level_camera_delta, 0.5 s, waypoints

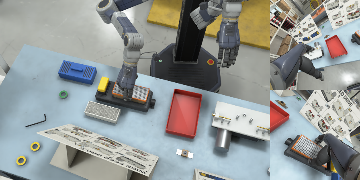R -31 1221 662, 0 100 0, -27 0 -96, 62, tips 15 9 125, 24 85 126, 7 86 125, -10 40 60, -21 39 54. L 322 1024 722, 0 100 0, 4 0 100, 96, tips 15 12 123, 21 -106 124, 4 -106 125, -13 -107 122, -28 -104 102. Camera 2165, -1 88 48, 100 1 0

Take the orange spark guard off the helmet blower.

R500496500500500500485t501518499i500490499m500490499r500502496l500502497
